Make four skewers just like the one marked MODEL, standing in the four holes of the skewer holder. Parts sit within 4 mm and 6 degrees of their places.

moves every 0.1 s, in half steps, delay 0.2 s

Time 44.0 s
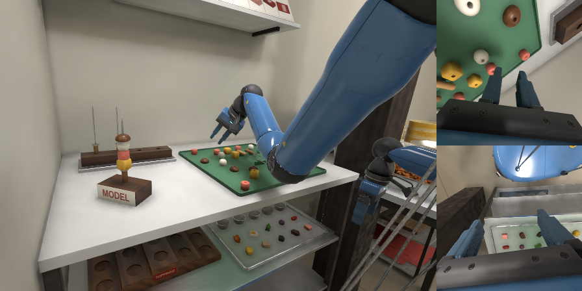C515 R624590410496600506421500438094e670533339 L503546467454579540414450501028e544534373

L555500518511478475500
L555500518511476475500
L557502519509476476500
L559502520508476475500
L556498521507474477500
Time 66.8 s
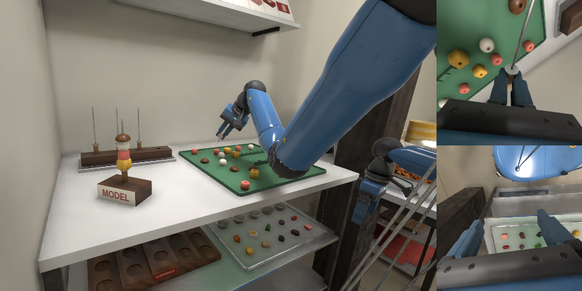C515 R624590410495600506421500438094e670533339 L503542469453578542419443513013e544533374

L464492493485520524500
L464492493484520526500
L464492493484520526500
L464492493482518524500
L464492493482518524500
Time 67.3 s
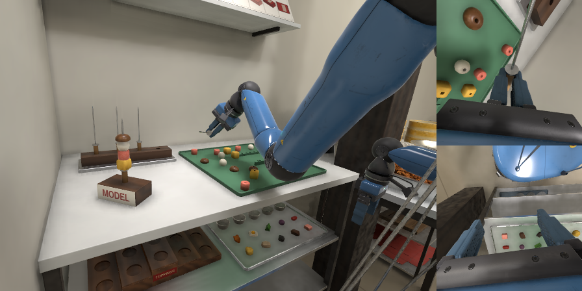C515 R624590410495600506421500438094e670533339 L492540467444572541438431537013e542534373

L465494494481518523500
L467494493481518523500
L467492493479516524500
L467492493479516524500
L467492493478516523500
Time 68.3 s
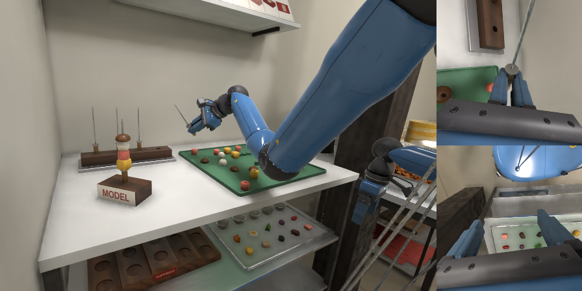C515 R624590410495600506421500438094e670533339 L473537463427559535487438578013e538533372

L465492492475512521500
L467490493473512519500
L467490493473510519500
L467492493473510519500
L466492490472510521500
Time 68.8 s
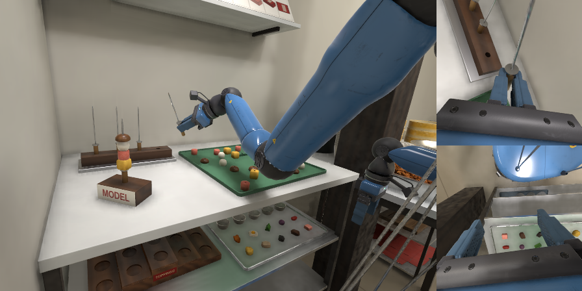C515 R624590410495600506421500438094e670533339 L463535461420552530508459591013e535532373

L466494490470510520500
L466494490472508518500
L461504491473508517500
L457516490474508515500
L461530491483504511500
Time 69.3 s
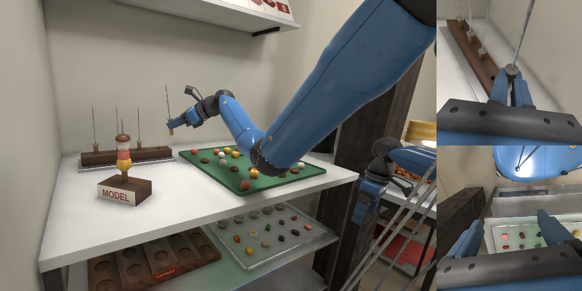C515 R624590410495600506421500438094e670533339 L454533458414545524521488597013e533531373

L470538493
L478538495499500502500
L485530496
L490520497
L494512498
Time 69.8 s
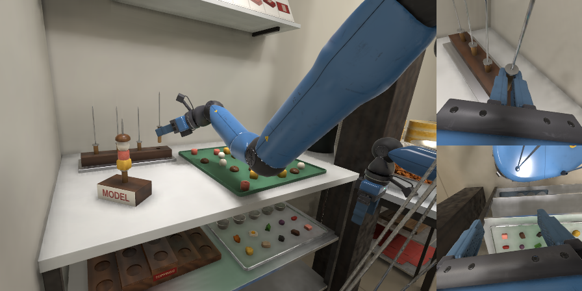C515 R624590410495600506421500438094e670533339 L445542456412542522524500597013e530531372

L498506499
hold
hold
L503502503
L503506505
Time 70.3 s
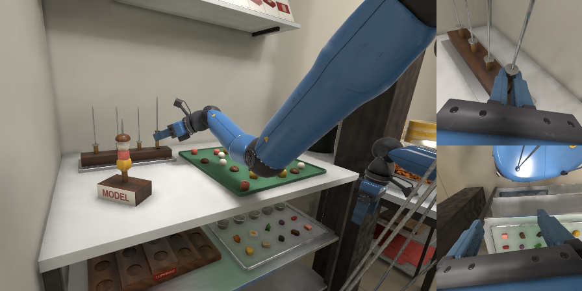C515 R624590410495600506421500438094e670533339 L444545456412542522524500597013e530531372

L503508505
L502506504
hold
L502500501
hold
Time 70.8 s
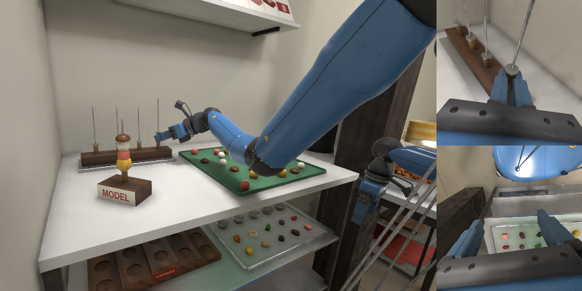C515 R624590410495600506421500438094e670533339 L445546457412542522524500597013e530531372

L500500500
hold
L498500499
L500500497
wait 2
L500500500
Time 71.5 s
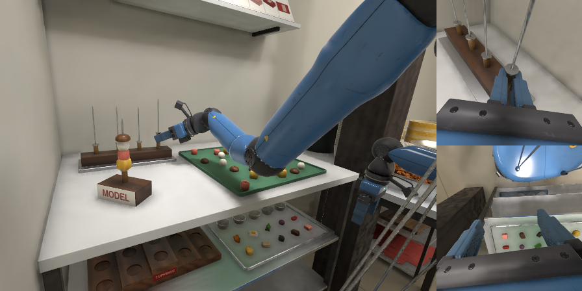C515 R624590410495600506421500438094e670533339 L445547457412542522524500597013e530531372

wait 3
L497498500
L497500500
L500504500
L501506498
L501506498
hold
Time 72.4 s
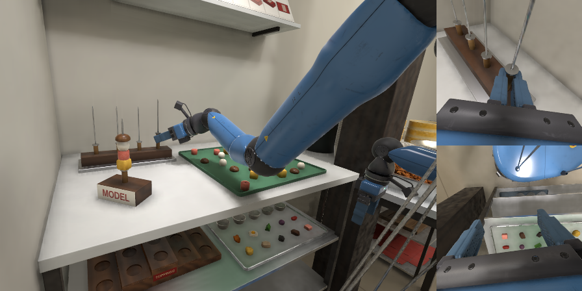C515 R624590410495600506421500438094e670533339 L444547457412542522524500597013e530531372

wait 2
L500500500
L500504500
L500510500
L501514498
L501516498
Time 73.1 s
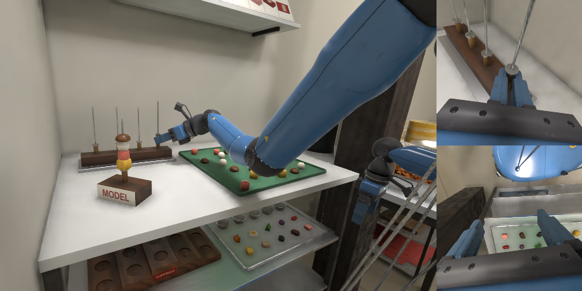C515 R624590410495600506421500438094e670533339 L444548457412542522524500597013e530531372

L502514501
L502510501498500499500
L500504500
L500502500
hold
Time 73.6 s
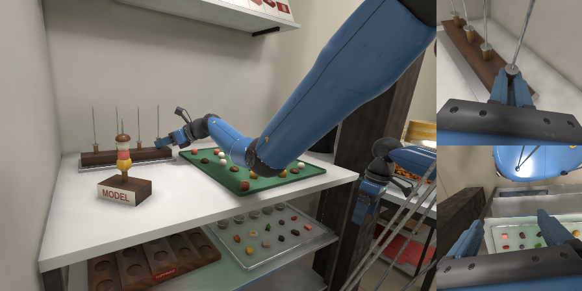C515 R624590410495600506421500438094e670533339 L445552457412542522524500597013e530531372

hold
L500498500500500500515
hold
hold
hold
hold
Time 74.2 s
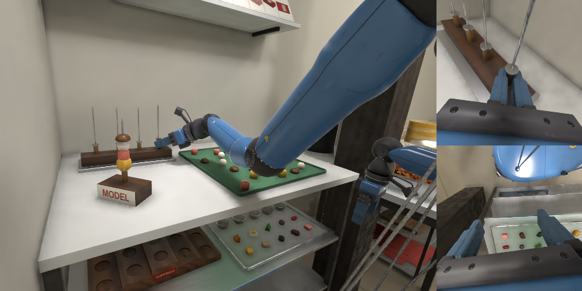C515 R624590410495600506421500438094e670533339 L444552457412542522524500597020e530531372

hold
hold
hold
hold
L506496500
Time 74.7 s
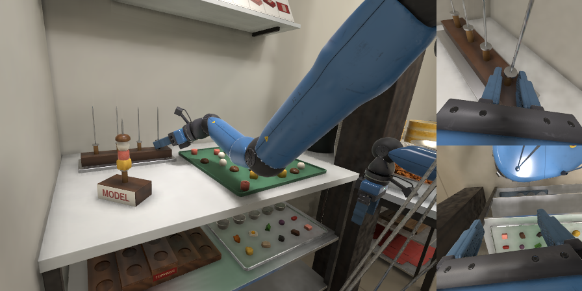C515 R624590410495600506421500438094e670533339 L444552457412542522524500597028e530531372

L513490497
L521484494
L528478492
L533478491
L533478491
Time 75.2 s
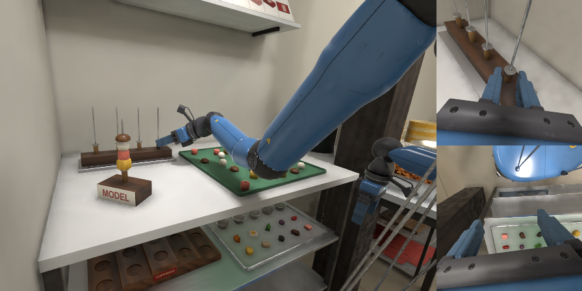C515 R624590410496600506421500438094e670533339 L449549456412542522524500597028e532533370

L525482492
L514488496
L506494500
hold
hold
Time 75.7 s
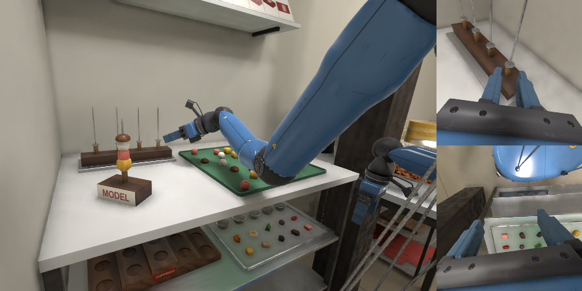C515 R624590410495600506421500438094e670533339 L455545454412542522524500597028e535535369

L503498500505500497512
L507498501511500493500
L510498501517498489500
L513498500523496482500
L516498503526496478500
